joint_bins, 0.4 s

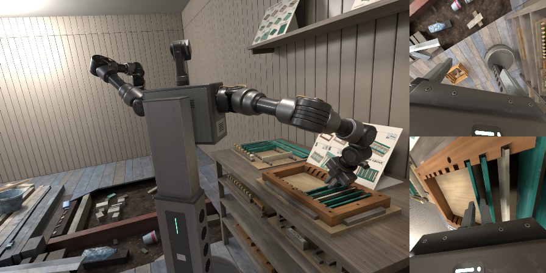R joints 97 132 -119 91 -61 29 -81, 84 -636 71, 43 38 -82, -62 -53 -57, 13. L joints 2 129 7 122 -73 37 130, 335 493 397, 0 0 -100, 0 -100 0, 110. Torso joints 813. Base. Camera -955 -550 560, 88 41 -24, 39 -91 -11

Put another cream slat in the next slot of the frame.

117 129 153 151 122 123 151 39 127 128 128 128 128 128 128 255 128 128 128 128
